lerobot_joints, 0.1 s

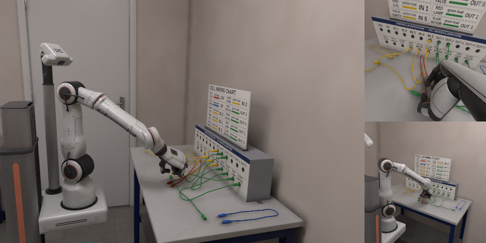R joints 33 -9 130 40 51 -65, 508 -89 43, 6 42 -90, 99 -15 0, 9, tips 25 45 154, 25 89 157, 9 61 105, -14 57 94, -30 55 85. Torso joints 284. Base. Camera 66 -1282 573, 37 91 -20, 93 -37 4
{"j1.pos": 33.4, "j2.pos": -8.9, "j3.pos": 129.9, "j4.pos": 40.1, "j5.pos": 51.3, "j6.pos": -64.8, "grip.pos": 7, "thumb_x.pos": 24.6, "thumb_y.pos": 45.0, "thumb_z.pos": 154.4, "index_x.pos": 24.9, "index_y.pos": 89.0, "index_z.pos": 156.9, "middle_x.pos": 8.9, "middle_y.pos": 61.5, "middle_z.pos": 105.2, "ring_x.pos": -14.0, "ring_y.pos": 57.4, "ring_z.pos": 93.8, "little_x.pos": -30.3, "little_y.pos": 55.5, "little_z.pos": 84.8, "t1.pos": 283.6, "forward.pos": 0.0, "left.pos": 0.0, "turn_left.pos": 0.0}

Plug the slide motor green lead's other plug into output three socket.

{"j1.pos": 31.8, "j2.pos": -9.1, "j3.pos": 131.4, "j4.pos": 41.9, "j5.pos": 48.8, "j6.pos": -64.0, "grip.pos": 7, "thumb_x.pos": 24.3, "thumb_y.pos": 45.4, "thumb_z.pos": 154.3, "index_x.pos": 24.8, "index_y.pos": 88.9, "index_z.pos": 156.8, "middle_x.pos": 8.8, "middle_y.pos": 61.6, "middle_z.pos": 105.4, "ring_x.pos": -14.0, "ring_y.pos": 57.2, "ring_z.pos": 93.6, "little_x.pos": -30.0, "little_y.pos": 55.6, "little_z.pos": 84.9, "t1.pos": 283.5, "forward.pos": 0.0, "left.pos": 0.0, "turn_left.pos": 0.0}
